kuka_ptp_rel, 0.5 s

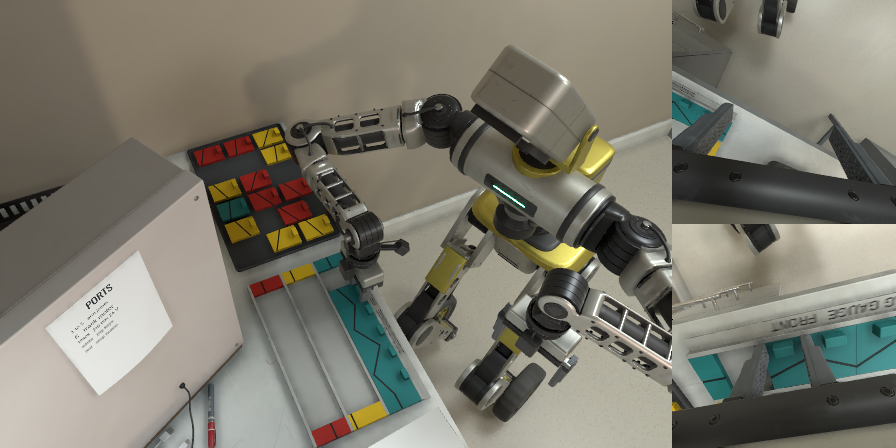R joints 68 47 -76 125 76 -96 94, 348 -156 29, 1 0 -100, 33 95 1, 38. L joints 102 60 -76 130 -70 104 -106, 309 209 197, 0 0 -100, 0 100 0, 110. Torso joints 295. Base. Camera 872 309 1176, -42 -44 -80, -72 69 1

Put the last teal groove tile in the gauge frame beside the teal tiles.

R: PTP_REL {A1 4.39, A2 5.89, A3 2.87, A4 1.63, A5 6.65, A6 -1.90, A7 -3.79}
